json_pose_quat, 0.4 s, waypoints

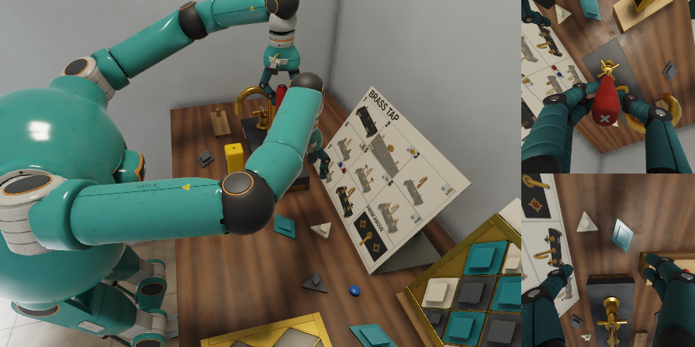R 557 -78 151, 0 0 -100, -100 -1 0, 104, tips 0 -61 146, 12 60 147, -12 60 147. L 552 89 275, 1 0 -100, -85 53 -1, 17, tips 0 17 145, 12 -19 146, -12 -15 145. Base. Camera 342 -656 692, 15 74 -65, 98 -21 -2
{"right": {"position": [0.557, -0.078, 0.151], "rotation": [0.000, -0.711, 0.704, 0.000], "gripper": 0.104, "thumb": [0.000, -0.061, 0.146], "index": [0.012, 0.060, 0.147], "middle": [-0.012, 0.060, 0.147]}, "left": {"position": [0.552, 0.089, 0.275], "rotation": [0.003, -0.483, 0.875, -0.003], "gripper": 0.017, "thumb": [0.000, 0.017, 0.145], "index": [0.012, -0.019, 0.146], "middle": [-0.012, -0.015, 0.145]}, "base": [0.000, 0.000, 0.000]}

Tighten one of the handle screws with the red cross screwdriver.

{"right": {"index": [0.012, 0.060, 0.146], "middle": [-0.012, 0.060, 0.146]}, "left": {"position": [0.552, 0.089, 0.281], "rotation": [0.002, -0.483, 0.876, -0.001], "gripper": 0.002, "thumb": [0.000, -0.009, 0.132], "index": [0.012, 0.006, 0.135], "middle": [-0.012, -0.001, 0.140]}, "base": [0.000, 0.000, 0.001]}
